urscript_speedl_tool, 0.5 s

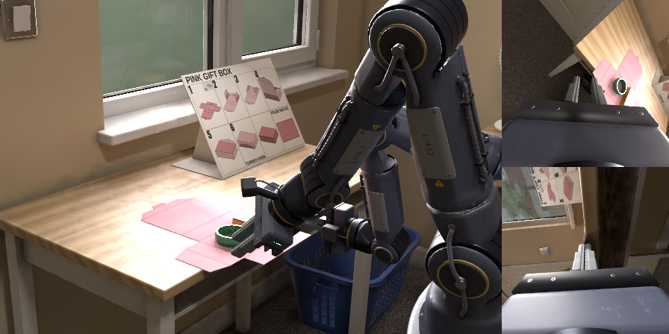R 138 607 1418, -81 0 59, 0 100 0, 1. L -6 497 1039, -57 70 42, 2 -50 86, 22. Base. Camera 609, 1 32 95, 100 -3 0

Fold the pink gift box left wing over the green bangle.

speedl(in_tool([0.000, 0.000, 0.000, 0.00, 0.00, 0.00]), a=5) # right
rq_move(255) # right
speedl(in_tool([-0.021, 0.006, 0.035, -0.20, 0.08, -0.21]), a=5) # left
rq_move(205) # left
set_base([0.000, 0.000, 0.000])
